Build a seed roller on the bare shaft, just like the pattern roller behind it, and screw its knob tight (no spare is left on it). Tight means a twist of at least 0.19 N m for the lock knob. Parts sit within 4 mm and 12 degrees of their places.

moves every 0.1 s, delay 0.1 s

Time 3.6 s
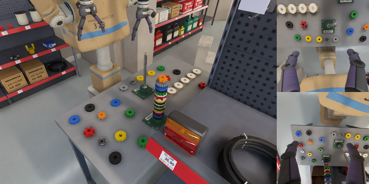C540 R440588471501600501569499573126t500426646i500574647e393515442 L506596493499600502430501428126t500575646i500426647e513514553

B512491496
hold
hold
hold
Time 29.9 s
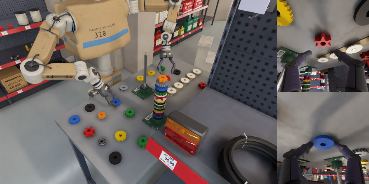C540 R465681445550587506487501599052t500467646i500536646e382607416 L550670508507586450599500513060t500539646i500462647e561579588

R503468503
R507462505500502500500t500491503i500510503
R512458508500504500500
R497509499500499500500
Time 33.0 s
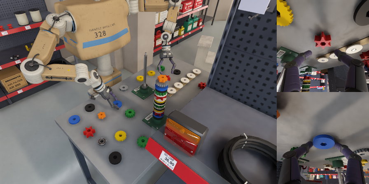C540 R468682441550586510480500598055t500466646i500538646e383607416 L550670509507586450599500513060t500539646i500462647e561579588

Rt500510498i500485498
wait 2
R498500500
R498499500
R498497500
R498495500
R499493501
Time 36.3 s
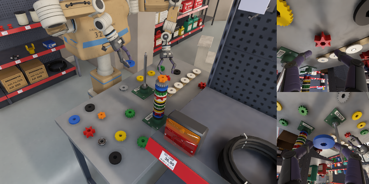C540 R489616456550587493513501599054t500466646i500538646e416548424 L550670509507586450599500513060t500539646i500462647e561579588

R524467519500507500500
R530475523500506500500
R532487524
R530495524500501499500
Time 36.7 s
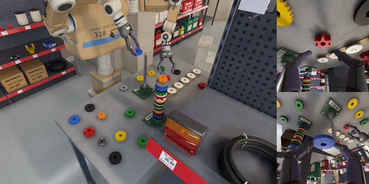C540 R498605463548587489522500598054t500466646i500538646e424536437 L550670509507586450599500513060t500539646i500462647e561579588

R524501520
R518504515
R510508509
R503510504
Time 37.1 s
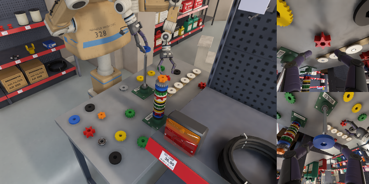C540 R510606472548587488523500597054t500466646i500538646e434536446 L550670509507586450599500513060t500539646i500462647e561579588

R499507501
R498502500
hold
hold
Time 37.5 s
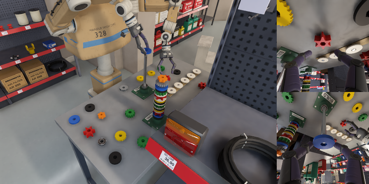C540 R511608472549587488523500597054t500466646i500538646e436538447 L550670509507586450599500513060t500539646i500462647e561579588

hold
hold
R497499499
hold
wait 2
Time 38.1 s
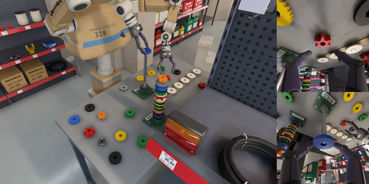C540 R510608472549587488523500597054t500466646i500538646e436538446 L550670509507586450599500513060t500539646i500462647e561579588

R498499500
R497501500
R497503501
R498504501
R498505500e502501502
R498505500
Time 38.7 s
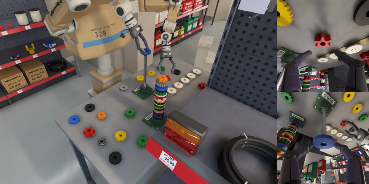C540 R510610472549587488523500597054t500466646i500538646e437538446 L550670509507586450599500513060t500539646i500462647e561579588

R498504500
R498504500
R498504500
R498504500
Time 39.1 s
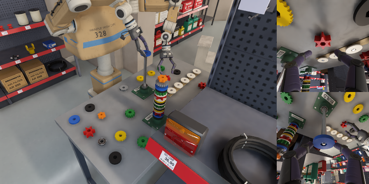C540 R510612472549587488523500597054t500466646i500538646e437539446 L550670509507586450599500513060t500539646i500462647e561579588

R498504500
R498504500
R498504500
R498505500
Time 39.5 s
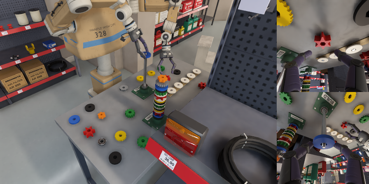C540 R510615472549587488523500597054t500466646i500538646e438540446 L550670509507586450599500513060t500539646i500462647e561579588

R498504500
R498502500
hold
hold
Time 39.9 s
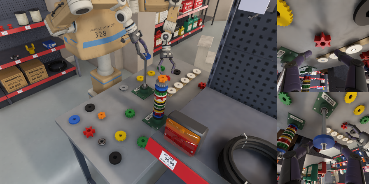C540 R510616472549587488523500597054t500466646i500538646e438541445 L550670509507586450599500513060t500539646i500462647e561579588

hold
R498504500
R498510500
R498516500
R498521500
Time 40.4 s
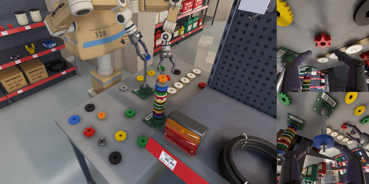C540 R510619472549587488523500597054t500466646i500538646e439542445 L550670509507586450599500513060t500539646i500462647e561579588

R498524500
R498526500
R498526500
R498526500
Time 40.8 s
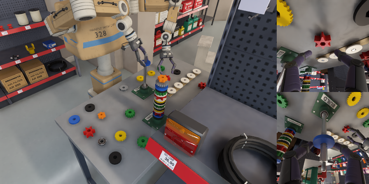C540 R510627472549587488523500597054t500466646i500538646e442548444 L550670509507586450599500513060t500539646i500462647e561579588

R498525500
R498526500e508516501
R498525500
R497525500
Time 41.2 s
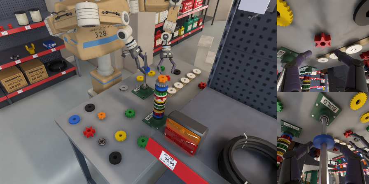C540 R510640472548587488523500597054t500467646i500538646e446555443 L550670509507586450599500513060t500539646i500462647e561579588

R497526500
R498526500
R499525500
R498525500
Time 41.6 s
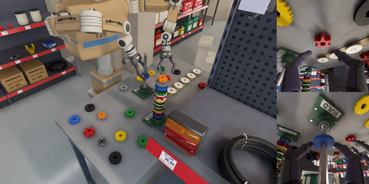C540 R510651472548587488523500597054t500467646i500538646e448563443 L550670509507586450599500513060t500539646i500462647e561579588

R498523500
R497521500
R497517500e504512502
R498514500
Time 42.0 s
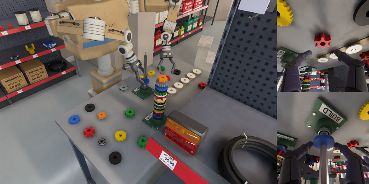C540 R510661472549587488523500597054t500467646i500538646e450571443 L550670509507586450599500513060t500539646i500462647e561579588

R498510500
R498507500
R498503500
hold
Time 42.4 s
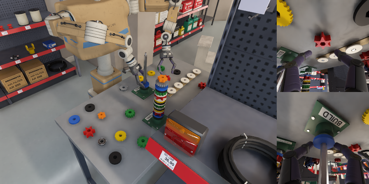C540 R510667472549587488523500597054t500467646i500538646e451574443 L550670509507586450599500513060t500539646i500462647e561579588

R498499500
hold
Rt500506499i500489498
Rt500502500i500496500
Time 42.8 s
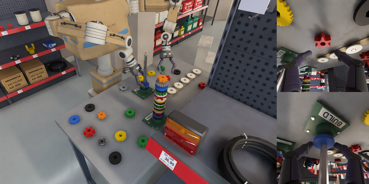C540 R510667472549587488523500597054t500467646i500538646e451574443 L550670509507586450599500513060t500539646i500462647e561579588

Rt500499500i500501500
Rt500497500i500503500
Rt500495500i500505500
Rt500489500i500508500
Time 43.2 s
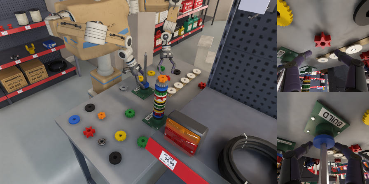C540 R510667472549587488523500597058t500465646i500540646e451574443 L550670509507586450599500513060t500539646i500462647e561579588

Rt500491500i500506500
Rt500495500i500502500
R498498500i500499500
R494496501
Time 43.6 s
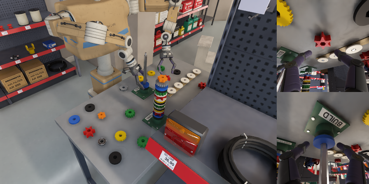C540 R510667472549587488523500597074t500455646i500546646e451574443 L550670509507586450599500513060t500539646i500462647e561579588

R490493503
R485490504
R481488504
R478487505
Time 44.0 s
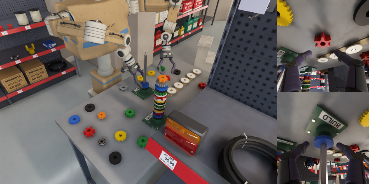C540 R507665473549587489523500597073t500455646i500545647e450573443 L550670509507586450599500513060t500539646i500462647e561579588

R476486505500501500500
R477486506
R480487505
R487492503
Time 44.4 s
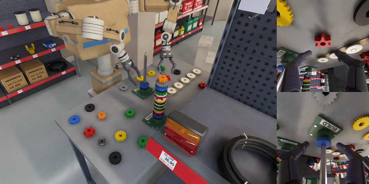C540 R498660475549586488524500597073t500455646i500545647e449568442 L550670509507586450599500513060t500539646i500462647e561579588

R494497501
hold
hold
hold
hold
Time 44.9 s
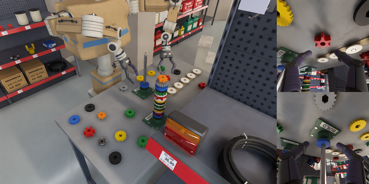C540 R495658476549587488524500597073t500455646i500545647e449566442 L550670509507586450599500513060t500539646i500462647e561579588

R498498501
hold
hold
R499499501
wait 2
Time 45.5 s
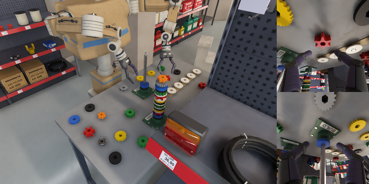C540 R495658476549587488524500597073t500455646i500545647e449566442 L550670509507586450599500513060t500539646i500462647e561579588

R497499492t500499500
R495500484
R494502475e482501478
R493502469
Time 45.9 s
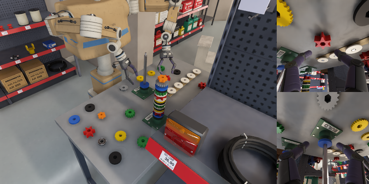C540 R495658474549587488524500597073t500455646i500545647e447567439 L550670509507586450599500513060t500539646i500462647e561579588

R491503461500502500500
R489503457500503500500
R489504455500504500500
R489503454500504500500
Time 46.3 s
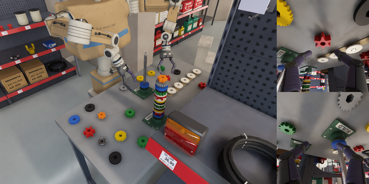C540 R492660458548587487526500597074t500454646i500545647e436568428 L550670509507586450599500513060t500539646i500462647e561579588

R490503454500505500500e466504478
R490502455500506499500
R490502454499506499500
R489503453500506500500
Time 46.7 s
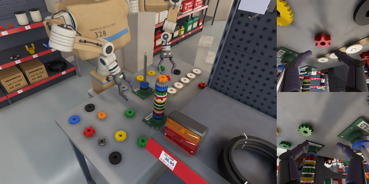C540 R488662439547587484532500595074t500454646i500545647e422570419 L550670508507586450599500513060t500539646i500462647e561579588

R490503453500506500500
R490503453500506500500e476504492
R490503454500505500500
R490502453499505499500
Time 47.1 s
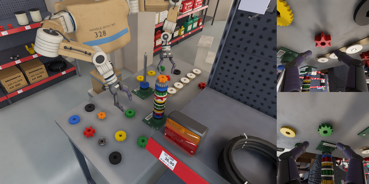C540 R484664419546587480540500592074t500454646i500545647e410572414 L550670508507586450599500513060t500539646i500462647e561579588

R490502455499505499500
R490502454499505500500e485510497
R491503456500504500500
R492504459500503500500
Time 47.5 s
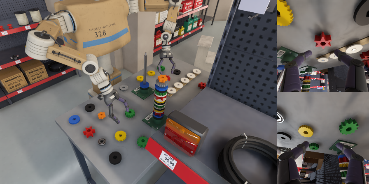C540 R480665400544586477546500589074t500454646i500545647e402574412 L550670508507586450599500513060t500539646i500462647e561579588

R493505467
R494508476
R496510487
R498511496
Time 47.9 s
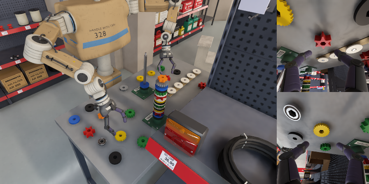C540 R477668385544587476548500588074t500454646i500545647e399578412 L550670508507586450599500513060t500539646i500462647e561579589

R499507500
hold
hold
hold
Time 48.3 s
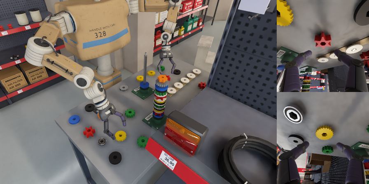C540 R477672384544587476548500587074t500454646i500545647e400580412 L550670508507586450599500513060t500539646i500462647e561579589

hold
hold
R500498502
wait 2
R500498501
hold
L499500501
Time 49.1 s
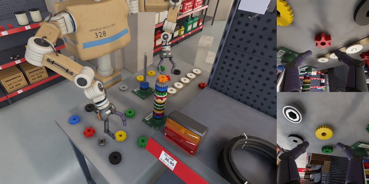C540 R477671384544587475548500587074t500454646i500545647e400580412 L550670508507586450599500513060t500539646i500462647e561579589

L500505501
L500510501
L499515501
L499517501
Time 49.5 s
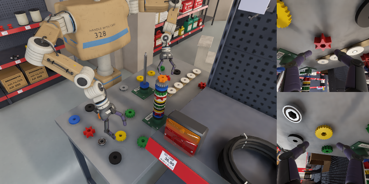C540 R478671384544587475548500587074t500454646i500545647e400580412 L550673508506586450599500513060t500539646i500462647e561581588

L500515501
L500512501
L499507502
hold
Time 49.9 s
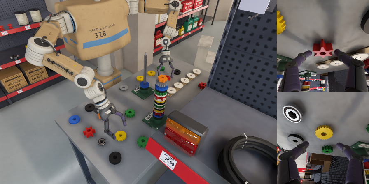C540 R478671384544587475548500587074t500454646i500545647e400580412 L550679508507586450599500513060t500539646i500462647e561585587

hold
hold
Lt500488500i500512500
hold
Lt500487500i500513500
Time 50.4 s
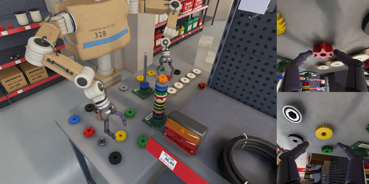C540 R477671384544587475548500587074t500454646i500545647e400580412 L550679509507586450599500513056t500537646i500464647e561586587

Lt500487499i500513499
Lt500497499i500504499
Lt500494498i500510497
Lt500490496i500517494
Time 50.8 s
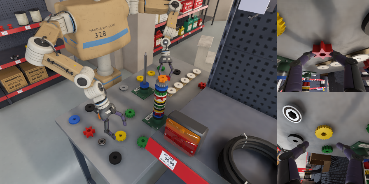C540 R477671384544587475548500587074t500454646i500545647e400580412 L550679509507586450599500513032t500524647i500475647e561586587

Lt500486496i500520493
hold
Li500520493
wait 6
L499492500
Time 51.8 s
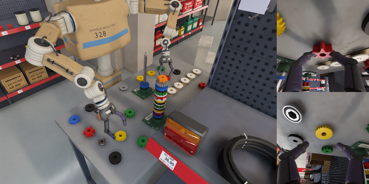C540 R477671384544587475548500587074t500454646i500545647e400580412 L550679509507586450599500513030t500523646i500477646e561586587

L499484500
L499477500
L498473500e500482500
L495469497
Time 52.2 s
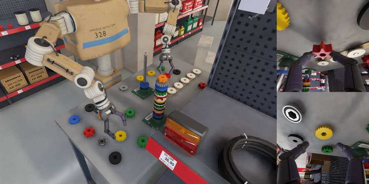C540 R478671384544587475548500587074t500454646i500545647e400580412 L550673508507586450599500513030t500523646i500477646e561583588

L492466494500499500500
L488462490
L486459488500499500500
L484457486500498500500
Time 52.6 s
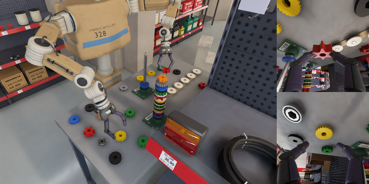C540 R478671384544587475548500587074t500454646i500545647e400580412 L546659505507586449599500514030t500523646i500477646e561574587

L484457487501498500500e493467478
L483456487501498500500
L483456487501498500500
L484456487500497500500
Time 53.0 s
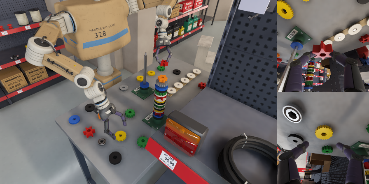C540 R477671384544587476548500587074t500454646i500545647e400580412 L540642500509586450598500517029t500523646i500477646e559561580

L485456487500497500500
L484457488500498500500e484468487
L484456487500498500500
L485457488500498500500
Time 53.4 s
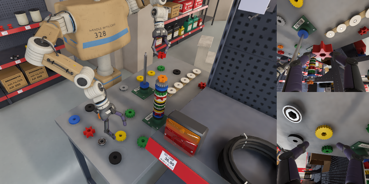C540 R477671384544587476548500587074t500454646i500545647e400580412 L534624494511586450598500521029t500523646i500477646e553548574

L484456487500498500500
L482458485500498500500
L479462483500498500500
L475471478e475480477
